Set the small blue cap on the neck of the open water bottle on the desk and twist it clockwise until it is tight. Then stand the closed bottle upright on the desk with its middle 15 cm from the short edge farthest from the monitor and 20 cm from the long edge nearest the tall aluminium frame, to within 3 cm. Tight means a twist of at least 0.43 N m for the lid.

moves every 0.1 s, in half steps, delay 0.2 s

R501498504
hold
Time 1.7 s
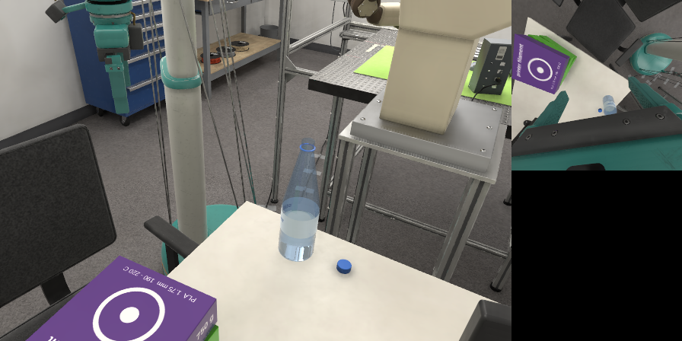C533 R444572418500600500478500597110e476513464

R503500503e499496496
R503500503e503492497
Re501488496
Re501486496
hold
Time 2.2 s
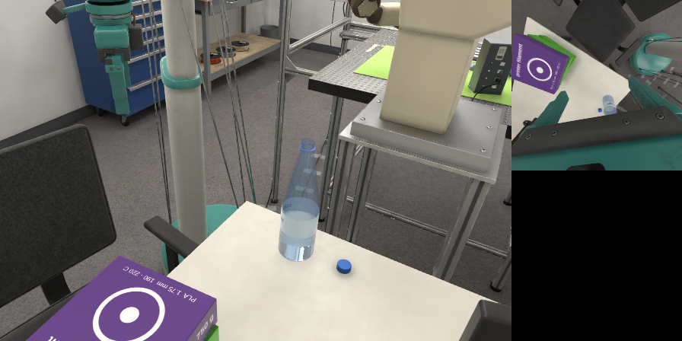C533 R444573419500600500478500597110e476513464

Re501488496
Re503484497
R501496504
R501496504
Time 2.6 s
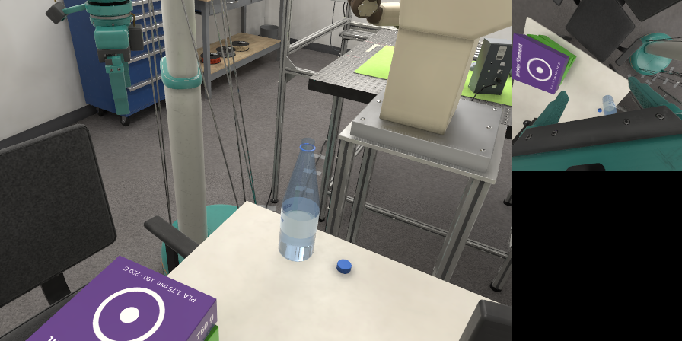C533 R444573418500600500478500597110e476510464

Re501492496
hold
hold
hold
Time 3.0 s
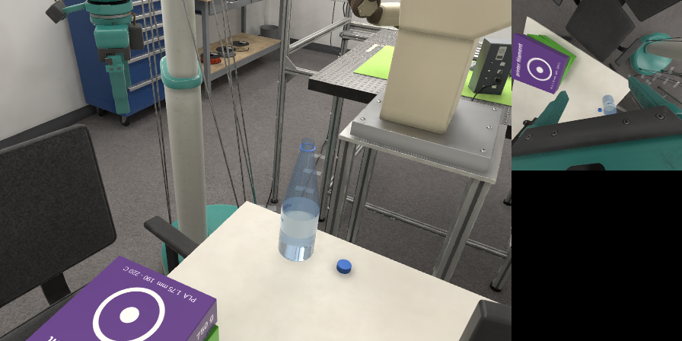C533 R444572418500600500478500597110e476508464

hold
R510500499496496501500e511498500
R521504496493492504497
R533506496491490506500e541508507
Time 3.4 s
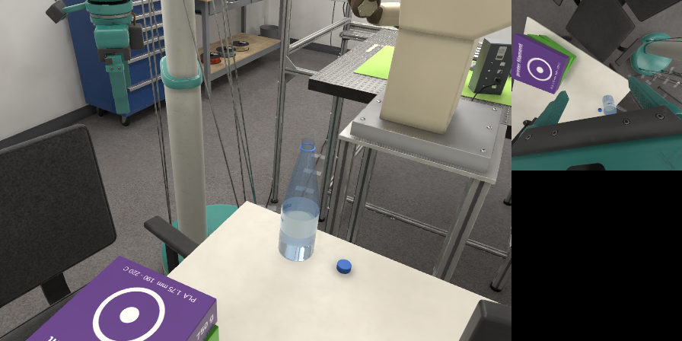C533 R444572418500600500477500597110e476508464

R537506494489486508495
R542510492486484508500
R544510490484484510500
R533504493490488507500
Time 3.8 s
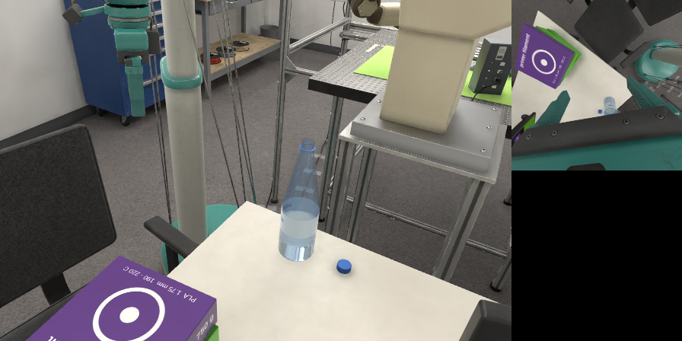C533 R450574416496600492469506595105e484509466

R518502499496492504500
R508502500497496503500
R504500499494498503497
R496492496493502501500
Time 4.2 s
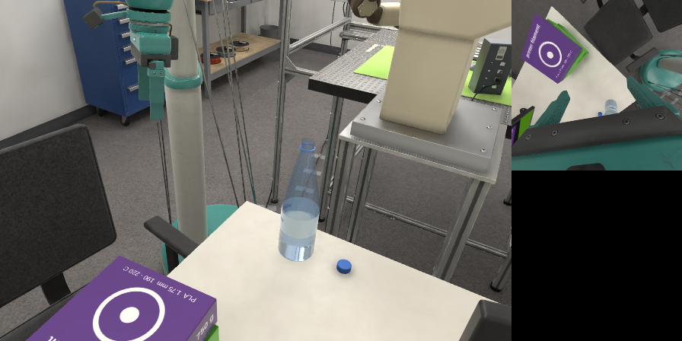C533 R456576414493599486461510591105e492513470

R497492497493502501500
R511500503497496503500e465588515
R524510507500490503500e458604520
R531514509501486504500e462590518
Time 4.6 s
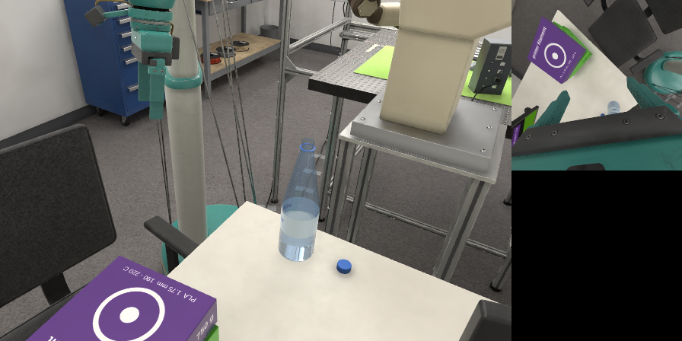C533 R456575413491598481461514591102e493513471

R533516507501486501500e472560517
R523512506499492501500e487532507
R521504501496492501500e480530514
R533504499490486504497e470540521
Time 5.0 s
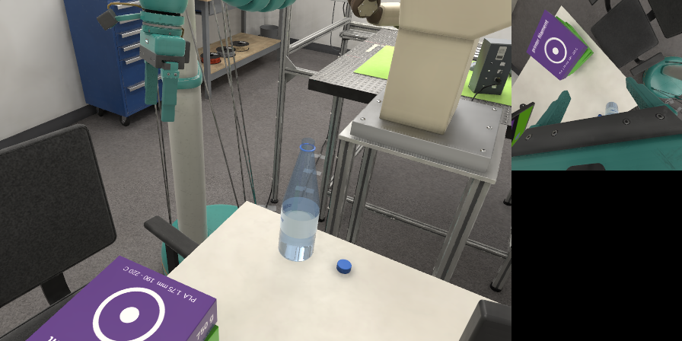C533 R460577413490597480455514588102e487528476

R537512500489484506500e466546525
R551514500487480507500e467548527
R565518503486474508500e470552521
R572520507489470508494e479558515
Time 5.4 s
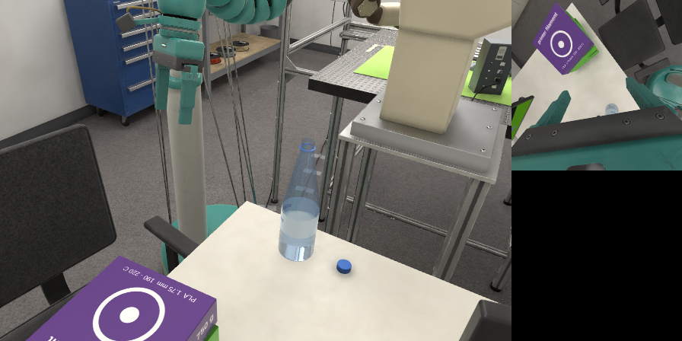C533 R467578412488595473446517583099e482535481

R575518510490468507490
R574516512491470506500
R572516516494470506496
R572518519499468504500
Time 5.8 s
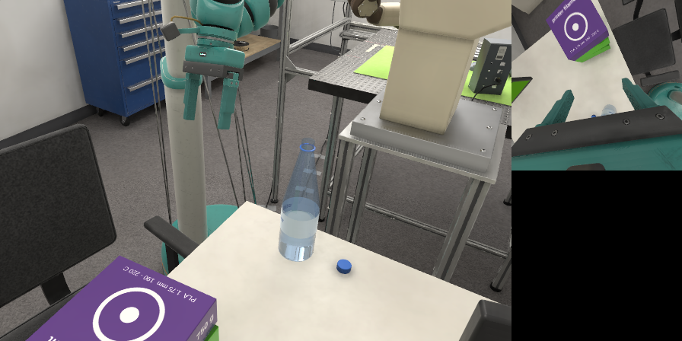C533 R482582413488592462428518567089e477545485

R572520521501468504497
R573518526503470506500
R571518531503470506497e518508510
R565518540503470506500
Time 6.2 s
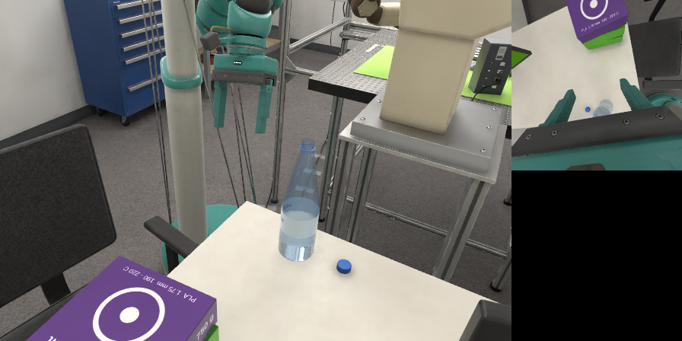C533 R497586417492591459415515550082e480550488

R561518547503472506497
R559518548504472504500
R556516548504474504497
R551514548504476504500e507502510
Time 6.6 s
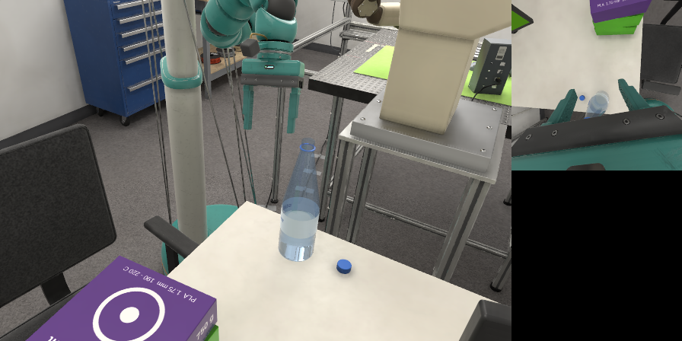C533 R511590425497591460405510531076e483553491

R545514548503476506500e504492513
R538512547506478506500
R537510545504480504496
R535510541504484504500
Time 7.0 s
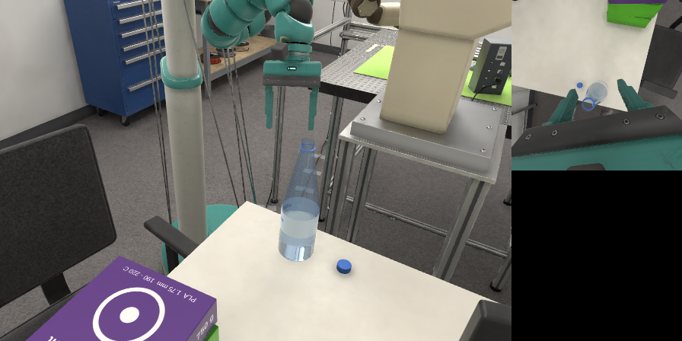C533 R522594434500592462401505514073e485554494

R530510538504486504500
R525506531504488504500
R520506526503490503500
R514504517501494501500
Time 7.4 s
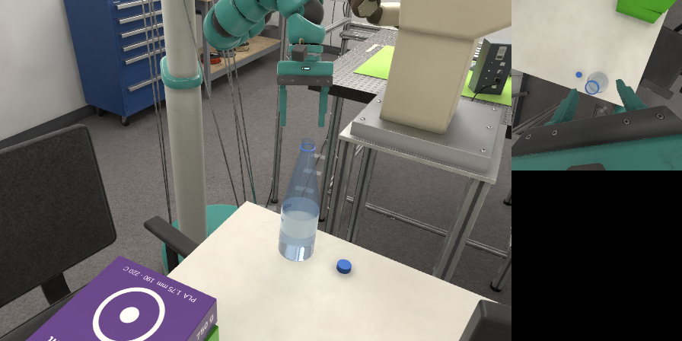C533 R529596442501593464400502502069e487555495

hold
hold
hold
hold
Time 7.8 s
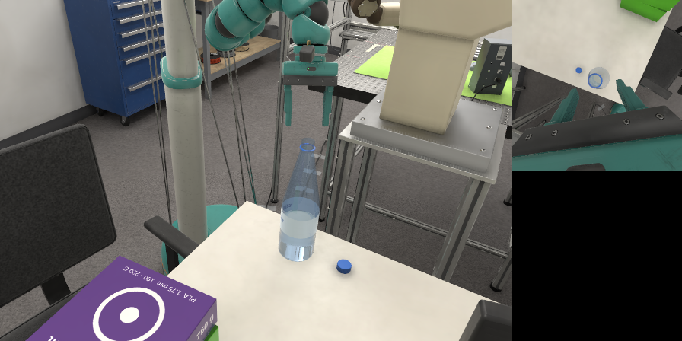C533 R531597445501594465400500498069e488555496

R500496503
hold
R500496503
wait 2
R501504501500500500497
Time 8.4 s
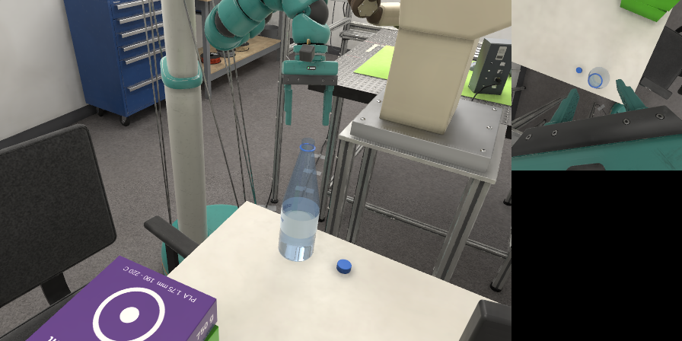C533 R531596445501594465400500498069e488555496

R501510501
R503516497
R503520494
R503524494500500500494
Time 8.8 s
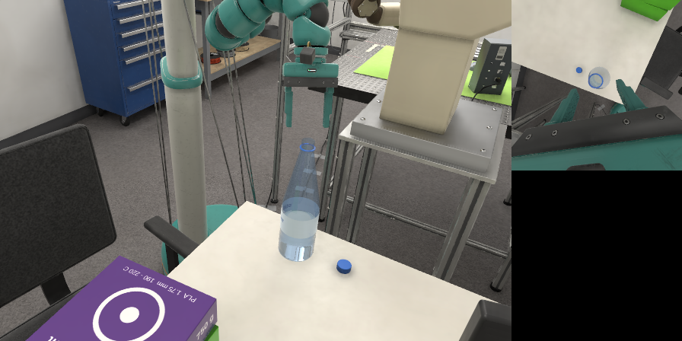C533 R531598444501594466400500498066e488556496

R501526496500500500491
R501524496
R504522496
R503516497
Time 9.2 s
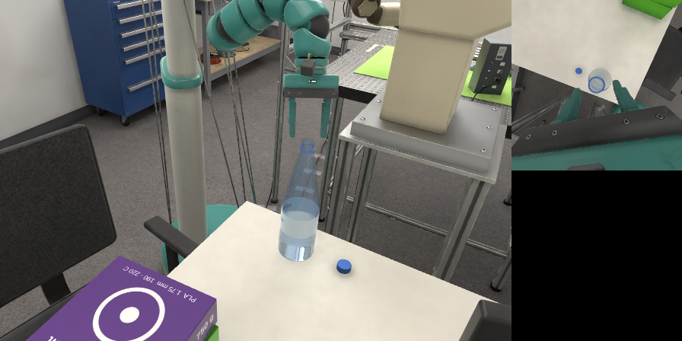C533 R532604442501594466400500499057e489558496

R501512499
hold
R500500500500500500497
R499498501500500500497
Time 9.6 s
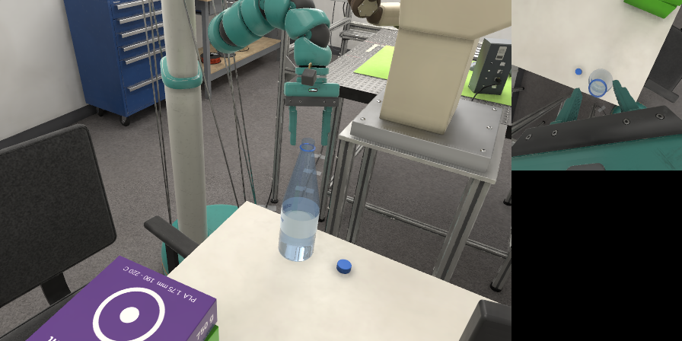C533 R533607441501594466400500498057e490560497

hold
hold
hold
hold
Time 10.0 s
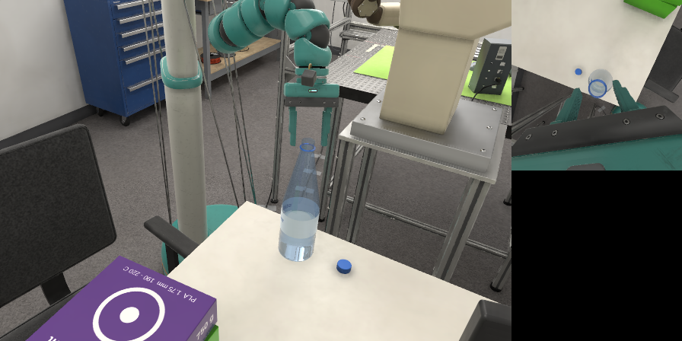C533 R533607441501594466400500498054e490560497

hold
R500498503500500500460
R500498503500500500460
R501498501500500500467
hold
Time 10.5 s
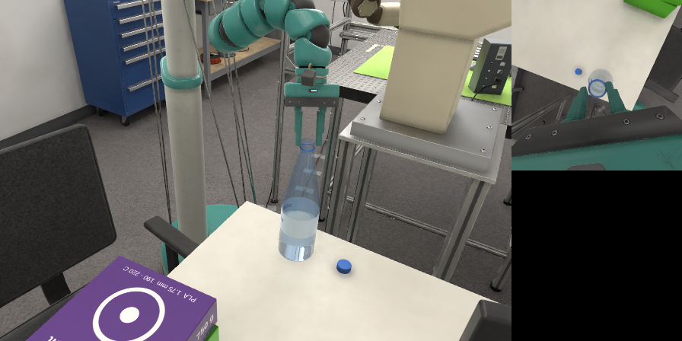C533 R533607441501594466400500498028e491560497

hold
R500498503
hold
hold
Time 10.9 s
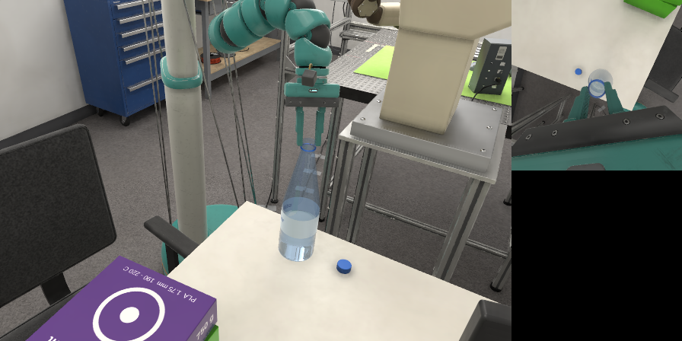C533 R533607441501594466400500498029e491560497

hold
hold
R500494503
R500490503
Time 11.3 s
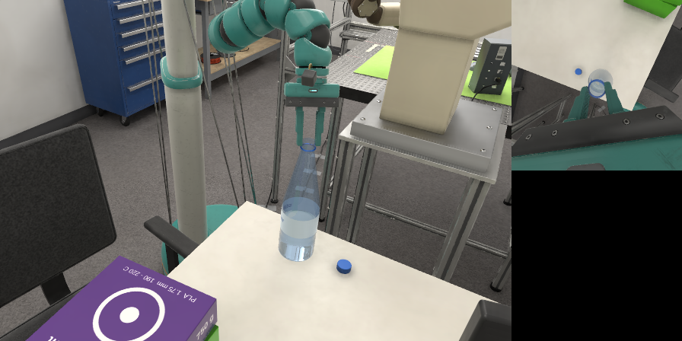C533 R533607441501594466400500498029e491560497

R499482501
R499476501
R497478500497500500500
R499478499
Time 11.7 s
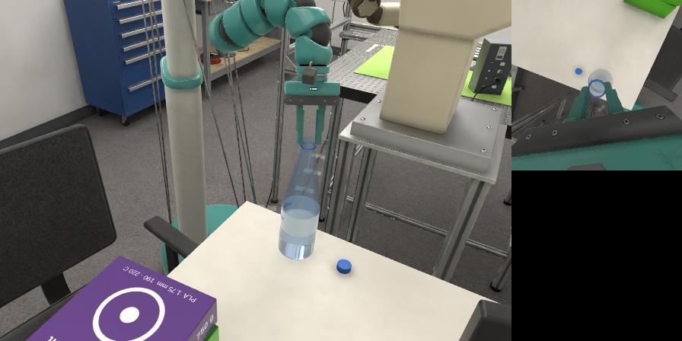C533 R533606441501594467400500498029e491560497

hold
R500490503
hold
hold
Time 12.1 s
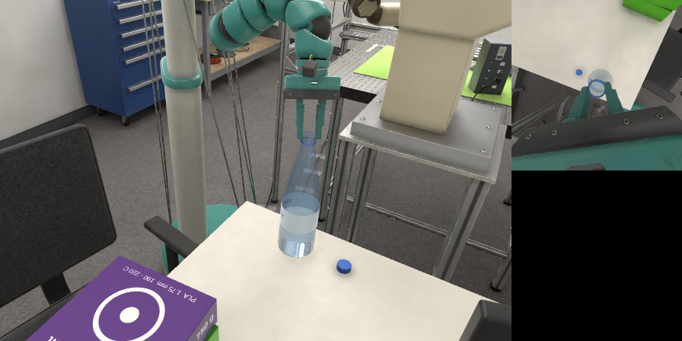C533 R532603441501594466400500498029e491558496

R500494503
hold
R496494499
R494496494
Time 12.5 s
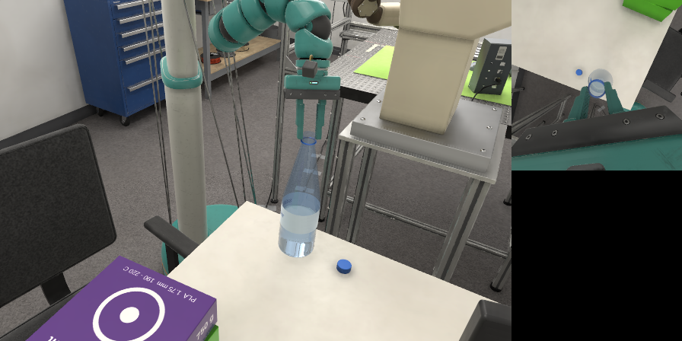C533 R532603441501594466400500498029e491558496

R493496490
R492494486
R487494484e509508494
R487494482e507512490
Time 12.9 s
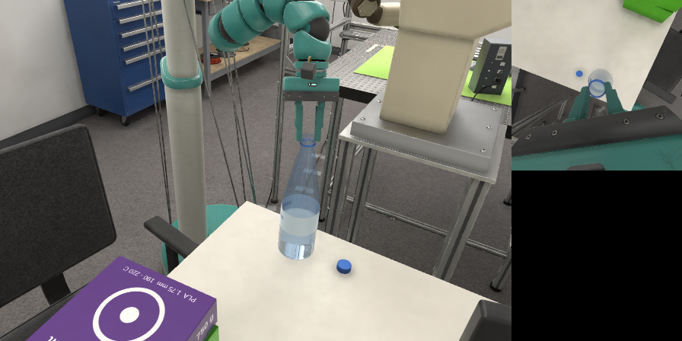C533 R531603439501594466400501498029e490558495

R487494479e503506492
R486492475e501506487
R483492472e506498489
R485494470
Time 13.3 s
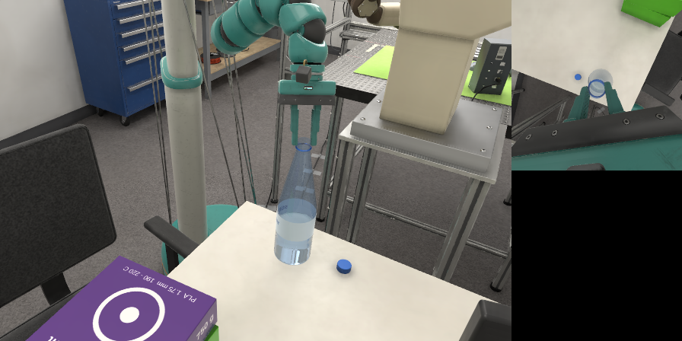C533 R529603434501594466400501498029e491559494

R483492469
R485490473
R483492472
R485494473
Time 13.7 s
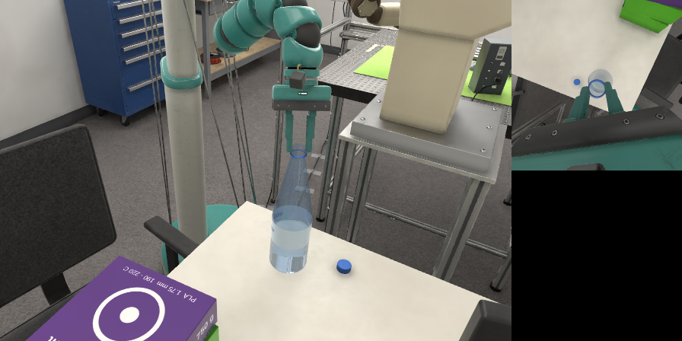C533 R525603427501594466400501498029e492559491

R486494475
R483498477
R483500477
R486500480
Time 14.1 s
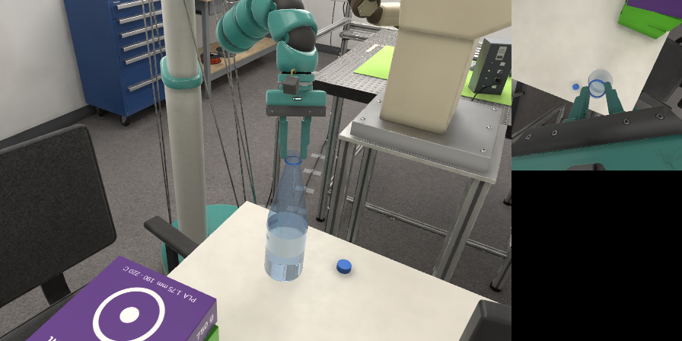C533 R522604421502594466400501498029e493558489

R487498484499500501500
R487498487
R492496489
R496496493
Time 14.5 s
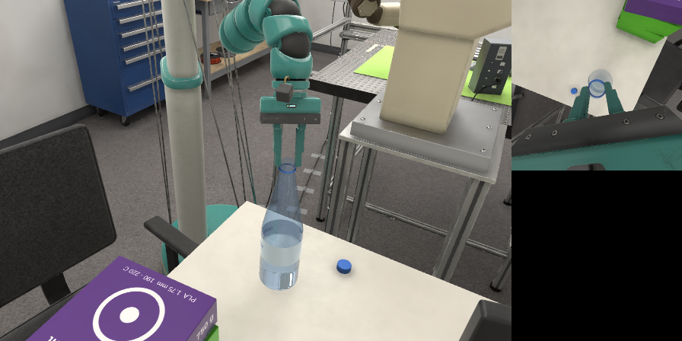C533 R519605416501594466400501498029e494558487

Re511510489
R499494501
Re509510489
hold
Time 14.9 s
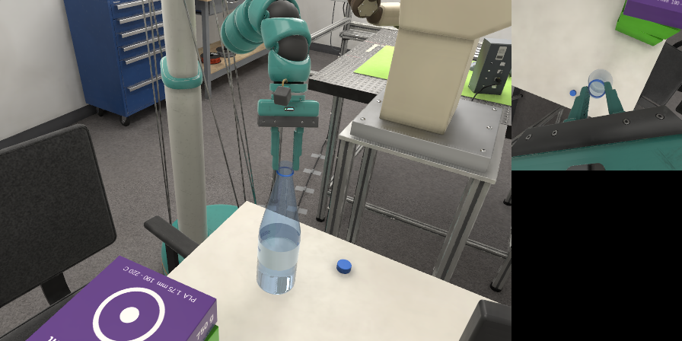C533 R518606414501594465400500498029e495558486

hold
R500494503
hold
hold
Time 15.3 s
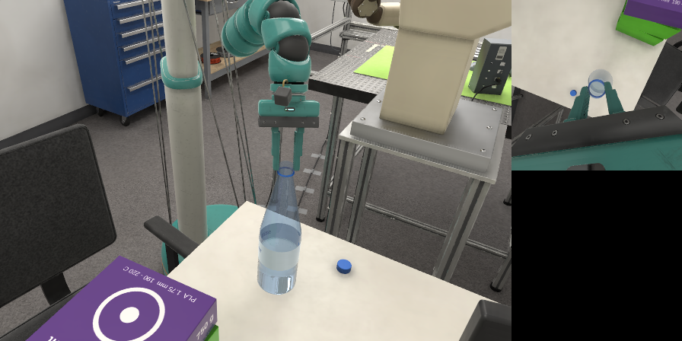C533 R518606414501594466400501498029e496560486

R499492504
hold
hold
hold
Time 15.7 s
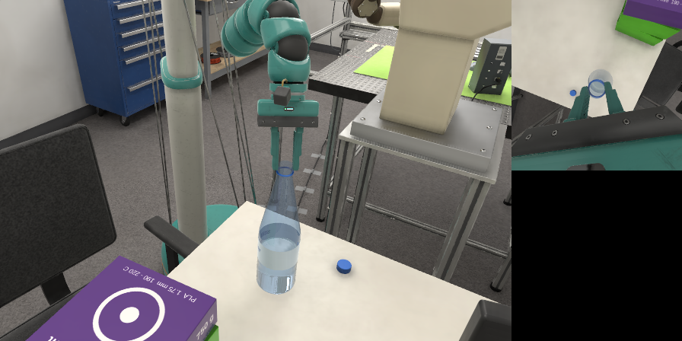C533 R518605414501594466400500498029e496560486

hold
R499496504
R500498503
R499500504
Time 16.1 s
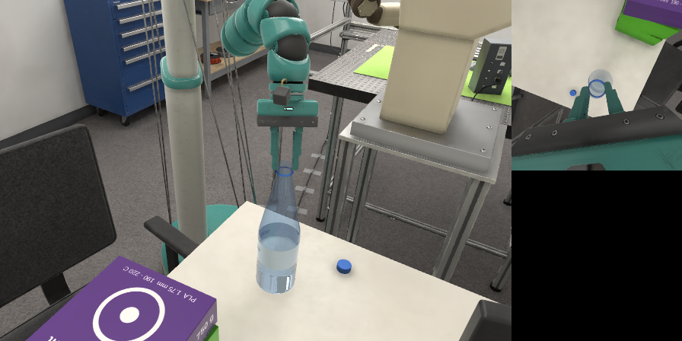C533 R518605414501594466400500498029e495560486

R500500503
hold
R500498503
hold
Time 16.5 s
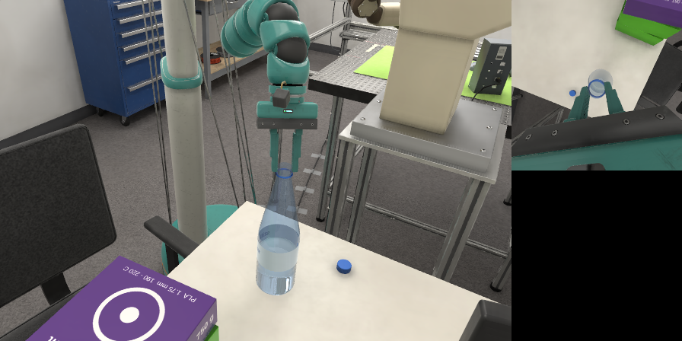C533 R518607414501594465400500498029e495560486

R500498503
hold
hold
R500496503
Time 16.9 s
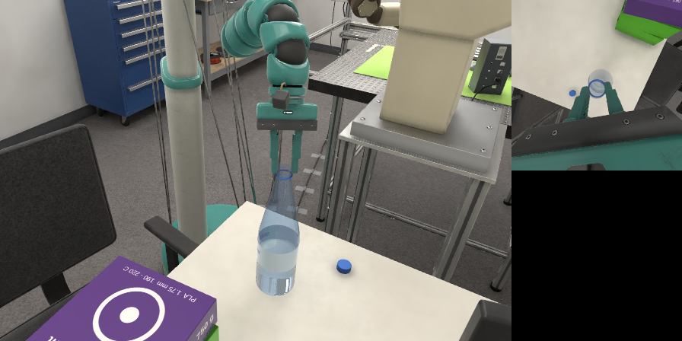C533 R518607414501594466400500498029e495561486

hold
hold
hold
R499502501500500500529
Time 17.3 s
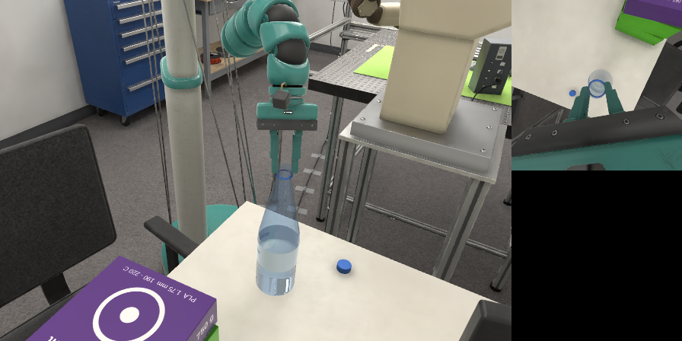C533 R518607414501594466400500498029e495561486

hold
hold
hold
hold
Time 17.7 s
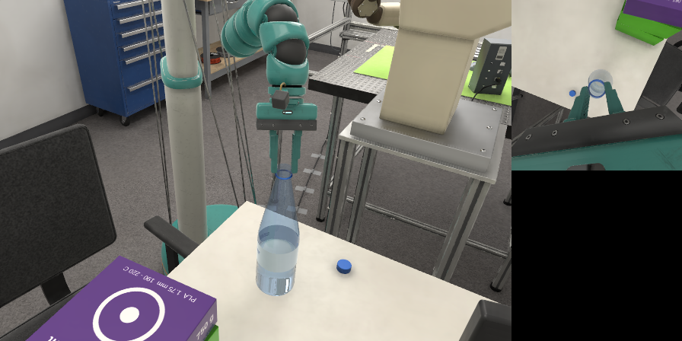C533 R518607414501594465400501498029e496561486

hold
hold
hold
hold
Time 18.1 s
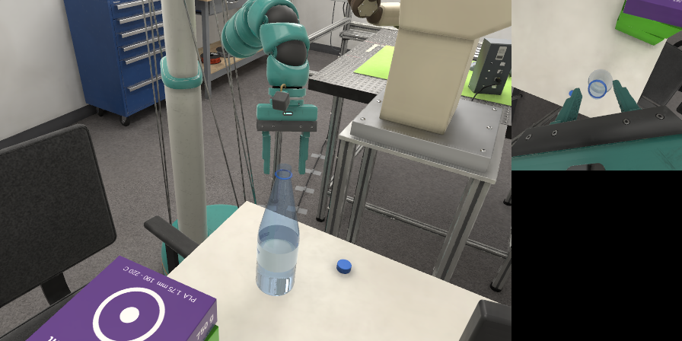C533 R518608414501594466400500498058e496561486

hold
R503498503
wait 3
R499492504
R499486507
R499478507
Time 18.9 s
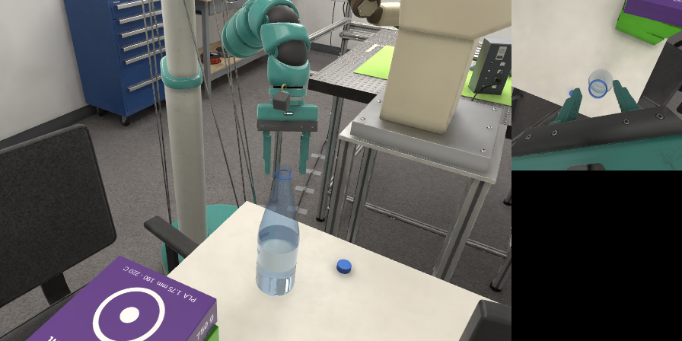C533 R518608414501594466400500498058e496561486

R500474506503502500500
R500474506504504499500
R503476506504504499500
R506484509504504499500
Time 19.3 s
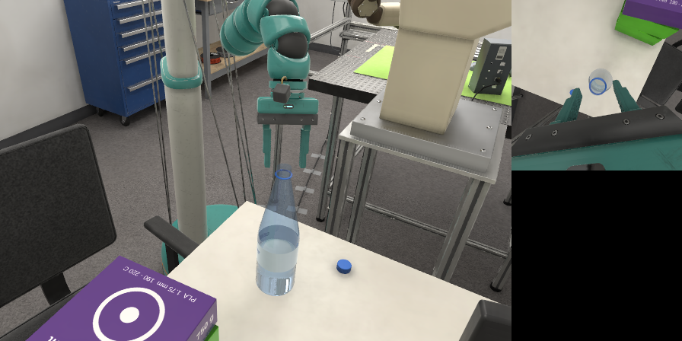C533 R518604415501594466400500499058e495559486

R513492510504506499500
R525498511507510499500
R540500514510512499500
R555502516511512497500
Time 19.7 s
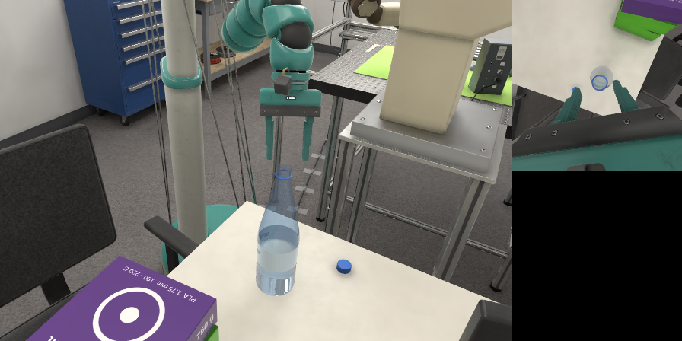C533 R519601416501595469400502502058e496556484

R565502517513514496503e567484487
R568500517513516496500e574480486
R564500519513516499500
R558504519513514499500
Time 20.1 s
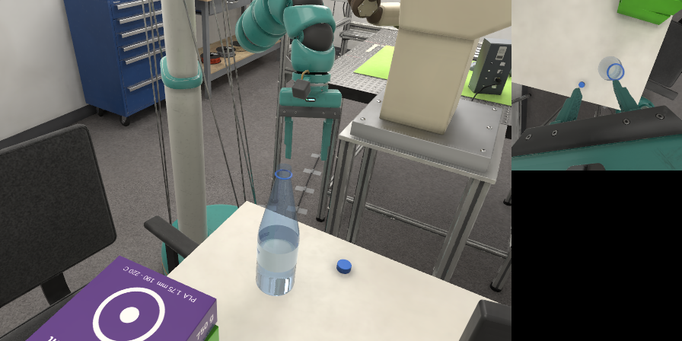C533 R530602418501597477401503511058e507554481

R552510516513512499500
R549516513510512499500
R549522513510512499500e569492499
R544530516510510499500e566492504
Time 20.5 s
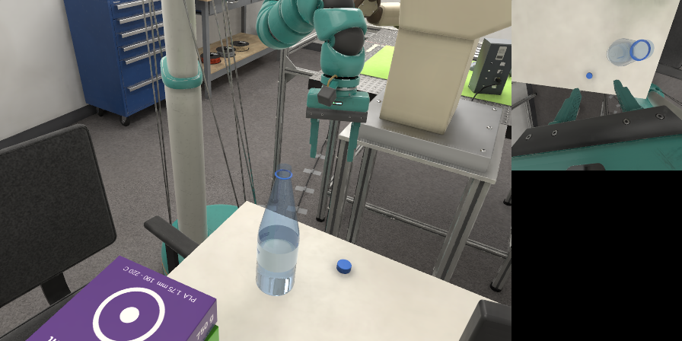C533 R542603421500599486403504522061e520552479

R541530516508510500500e565494503
R537528511506510500500e558498502
R534530511506508500500e558494504
R527530510506506500500e557490500
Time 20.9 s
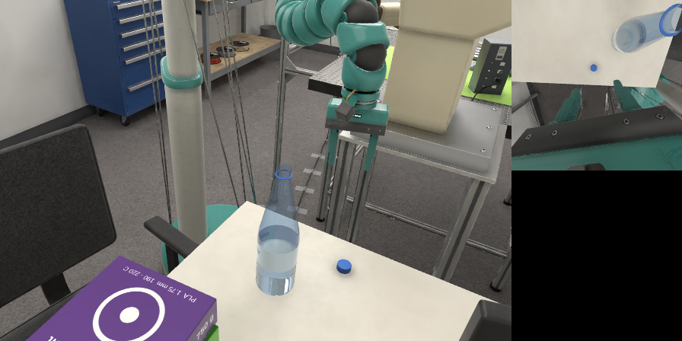C533 R552609423501600494405502531061e533551479

R523526509504506501500e548492497
R518518507504504501500
R513514507503502500500
hold
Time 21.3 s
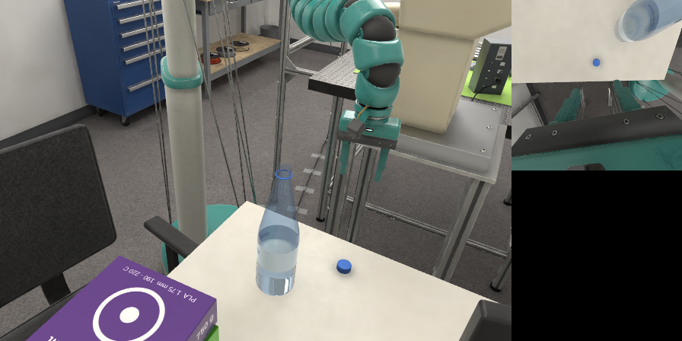C533 R559616425500600499407501536061e544549480

hold
R497498503
hold
hold
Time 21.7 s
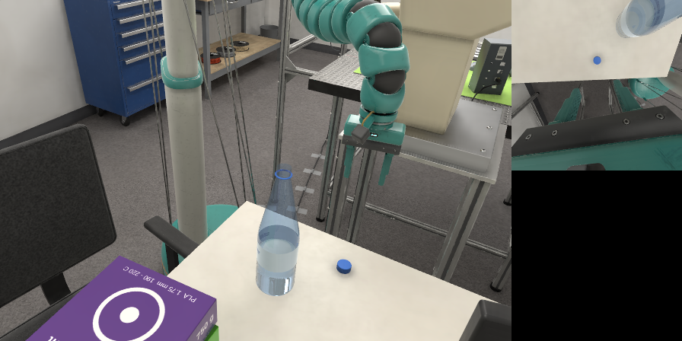C533 R561618425500600500407500537061e546550479

hold
R496498501500502500500
hold
hold
hold
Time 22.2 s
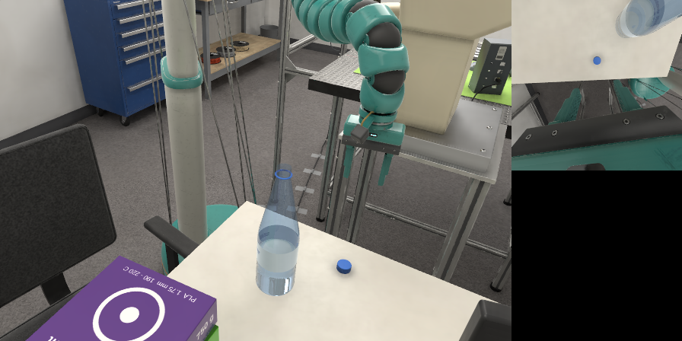C533 R561618425500600500407500537061e546550479

R497500503
R497508503e503510497
R497518503e503520497
R499528501e503532497
R500538503e503540497
R499548504e503546497
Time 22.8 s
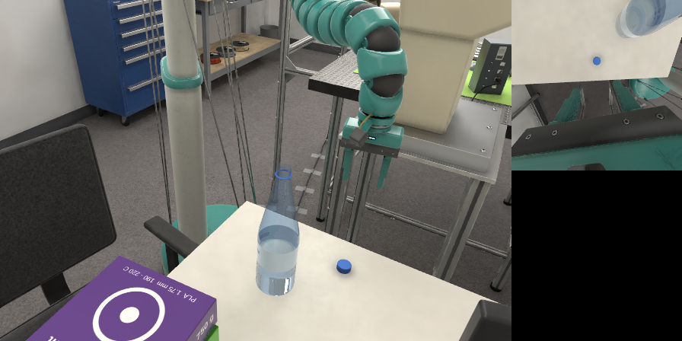C533 R561620425500600500407500538061e546552479

R497554503e503548497
R497552503e501548496
R499540501e501542496
R499536501e503540497
